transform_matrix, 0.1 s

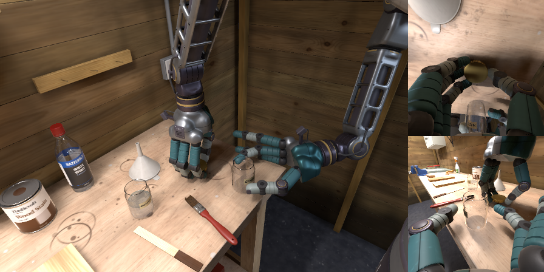R 545 -146 58, 64 76 -11, 77 -64 0, 104, tips 0 -68 232, 37 164 207, 0 65 235, -37 164 207. L 721 -103 29, 0 -1 -100, 18 -98 1, 64, tips 0 47 231, 37 -28 235, 0 -45 234, -37 -24 234. Camera 244 362 604, 56 -60 -56, -76 -65 -7
right matrix: 0.071 0.768 0.637 0.545 0.079 -0.641 0.764 -0.146 0.994 -0.003 -0.106 0.058; gripper: 0.104; thumb: 0.000 -0.068 0.232; index: 0.037 0.164 0.207; middle: 0.000 0.065 0.235; ring: -0.037 0.164 0.207
left matrix: 0.984 0.178 0.004 0.721 0.178 -0.984 -0.005 -0.103 0.003 0.006 -1.000 0.029; gripper: 0.064; thumb: 0.000 0.047 0.231; index: 0.037 -0.028 0.235; middle: 0.000 -0.045 0.234; ring: -0.037 -0.024 0.234

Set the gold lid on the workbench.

right gripper: 0.105; thumb: 0.000 -0.069 0.232; middle: 0.000 0.066 0.235; ring: -0.037 0.164 0.206
left matrix: 0.984 0.178 0.004 0.721 0.178 -0.984 -0.005 -0.103 0.003 0.006 -1.000 0.027; gripper: 0.049; thumb: 0.000 0.024 0.225; index: 0.037 -0.015 0.231; middle: 0.000 -0.031 0.231; ring: -0.037 -0.015 0.231
